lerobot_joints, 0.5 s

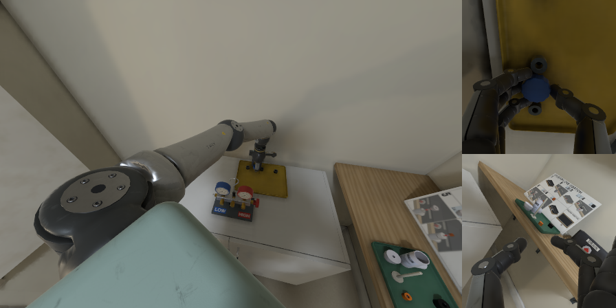R joints -57 9 -26 118 46 32 54, 279 -243 141, 95 -31 0, -23 -70 68, 34, tips 0 -27 145, 23 103 129, 0 25 146, -23 103 129. L joints 76 17 -117 27 -62 20 139, 667 324 28, 0 0 -100, -86 -51 0, 35, tips 0 23 143, 23 -19 145, 0 -30 147, -23 -16 144. Torso joints 829. Base. Head 41 46. Camera 114 53 757, 53 45 -72, 65 -76 0
{"right_j1.pos": -57.3, "right_j2.pos": 8.6, "right_j3.pos": -25.9, "right_j4.pos": 117.9, "right_j5.pos": 45.8, "right_j6.pos": 32.1, "right_j7.pos": 54.2, "right_grip.pos": 27, "right_thumb_x.pos": 0.0, "right_thumb_y.pos": -26.7, "right_thumb_z.pos": 145.0, "right_index_x.pos": 23.0, "right_index_y.pos": 103.1, "right_index_z.pos": 128.6, "right_middle_x.pos": 0.0, "right_middle_y.pos": 24.8, "right_middle_z.pos": 146.4, "right_ring_x.pos": -23.0, "right_ring_y.pos": 102.5, "right_ring_z.pos": 129.1, "left_j1.pos": 75.9, "left_j2.pos": 16.5, "left_j3.pos": -116.7, "left_j4.pos": 26.9, "left_j5.pos": -62.5, "left_j6.pos": 19.7, "left_j7.pos": 139.2, "left_grip.pos": 28, "left_thumb_x.pos": 0.0, "left_thumb_y.pos": 23.0, "left_thumb_z.pos": 143.5, "left_index_x.pos": 23.0, "left_index_y.pos": -18.5, "left_index_z.pos": 145.2, "left_middle_x.pos": 0.0, "left_middle_y.pos": -29.9, "left_middle_z.pos": 147.0, "left_ring_x.pos": -23.0, "left_ring_y.pos": -15.8, "left_ring_z.pos": 144.5, "t1.pos": 828.7, "forward.pos": 0.0, "left.pos": 0.0, "turn_left.pos": 0.0, "pan.pos": 40.6, "tilt.pos": 45.7}

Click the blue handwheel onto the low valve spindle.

{"right_j1.pos": -57.3, "right_j2.pos": 8.6, "right_j3.pos": -25.9, "right_j4.pos": 117.9, "right_j5.pos": 45.8, "right_j6.pos": 32.2, "right_j7.pos": 54.1, "right_grip.pos": 27, "right_thumb_x.pos": 0.0, "right_thumb_y.pos": -26.9, "right_thumb_z.pos": 145.0, "right_index_x.pos": 23.0, "right_index_y.pos": 103.6, "right_index_z.pos": 128.9, "right_middle_x.pos": 0.0, "right_middle_y.pos": 24.9, "right_middle_z.pos": 146.4, "right_ring_x.pos": -23.0, "right_ring_y.pos": 103.0, "right_ring_z.pos": 129.0, "left_j1.pos": 77.0, "left_j2.pos": 18.0, "left_j3.pos": -115.1, "left_j4.pos": 29.6, "left_j5.pos": -63.7, "left_j6.pos": 17.9, "left_j7.pos": 139.4, "left_grip.pos": 16, "left_thumb_x.pos": 0.0, "left_thumb_y.pos": 8.6, "left_thumb_z.pos": 138.9, "left_index_x.pos": 23.0, "left_index_y.pos": -12.2, "left_index_z.pos": 143.4, "left_middle_x.pos": 0.0, "left_middle_y.pos": -9.7, "left_middle_z.pos": 142.0, "left_ring_x.pos": -23.0, "left_ring_y.pos": -14.8, "left_ring_z.pos": 144.5, "t1.pos": 828.8, "forward.pos": 0.0, "left.pos": 0.0, "turn_left.pos": 0.0, "pan.pos": 40.5, "tilt.pos": 45.7}
